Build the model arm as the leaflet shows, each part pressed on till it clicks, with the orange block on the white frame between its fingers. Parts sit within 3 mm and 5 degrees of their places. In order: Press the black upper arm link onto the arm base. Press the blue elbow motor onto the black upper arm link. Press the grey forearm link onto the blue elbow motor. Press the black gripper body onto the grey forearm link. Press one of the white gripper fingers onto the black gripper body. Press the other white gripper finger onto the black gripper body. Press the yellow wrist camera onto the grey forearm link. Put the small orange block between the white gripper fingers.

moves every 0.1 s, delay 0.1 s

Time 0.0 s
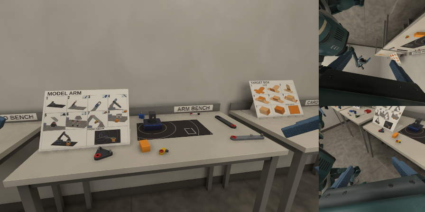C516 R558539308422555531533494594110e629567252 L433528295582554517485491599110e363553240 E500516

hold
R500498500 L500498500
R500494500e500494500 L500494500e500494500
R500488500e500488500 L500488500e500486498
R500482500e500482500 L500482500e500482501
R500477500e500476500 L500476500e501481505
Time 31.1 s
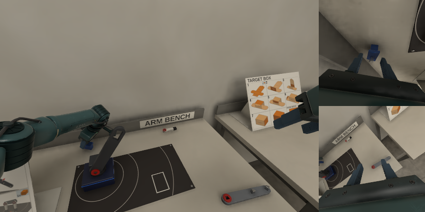C530 R572555317498582557599510489053e629550256 L407629383447584514475500403052e418558307 E500530

L500500500500500500460
L500500500500500500460
L500500500500500500461
hold
hold
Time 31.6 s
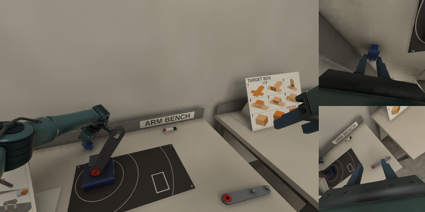C530 R572555317498582557599510489053e629550256 L407629383447584514475500403027e418558307 E500530

L500499500
L500494500
L500488500
L500481500
L500478500
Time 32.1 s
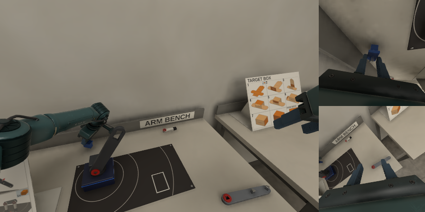C530 R572555317498582557599510489053e629550256 L407625383447584514475500403027e417557306 E500530

L500485500
L500495500
hold
hold
L502490500499501500500
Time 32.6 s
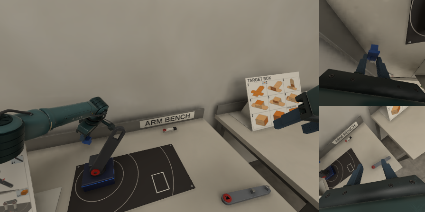C530 R572555317498582557599510489053e629550256 L407620383447584514475500403027e416553306 E500530

L503481499497503501500
L504481499494506502500
L505487499491510503500
L507490499489513503500
L508489499488514503500
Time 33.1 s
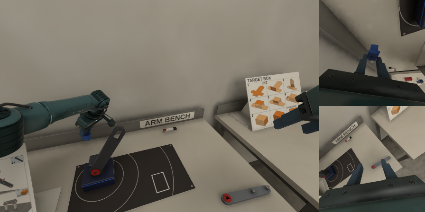C530 R572555317498582557599510489053e629550256 L409613382446584511464489407027e416550307 E500530

L508488499488514503500
L509488499488514504500
L509489499488514503500
L509490498488514503500
L509490499488515503500
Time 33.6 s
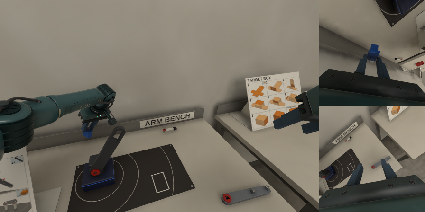C530 R572556317498582557599510489053e629550256 L414606382444582506443466425027e422547308 E500530

L509489499488515502500
L509489499488514502500
L509489499488515502500
L509490499488515502500
L509490499489515502500
